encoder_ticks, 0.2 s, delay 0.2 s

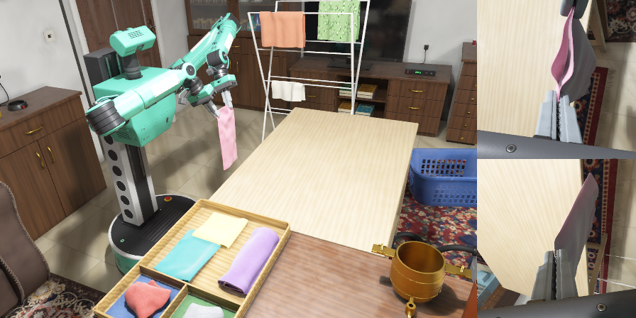R joints 117 37 -88 119 -87 76 -9, 518 -57 1059, 42 27 -86, -90 -1 -44, 2. L joints 137 35 -114 120 104 -51 -12, 520 49 1053, 41 -36 -84, -90 -1 -44, 2. Torso joints 491. Base. Camera 1298 -1245 1668, -43 75 -51, 88 47 -7
3374,2473,1043,3403,1063,2911,1947,2,3612,2450,747,3414,3231,1468,1909,2,491,0,0,2048

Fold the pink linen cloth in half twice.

3374,2474,1044,3402,1064,2911,1946,3,3611,2449,747,3414,3231,1468,1909,2,491,0,0,2048
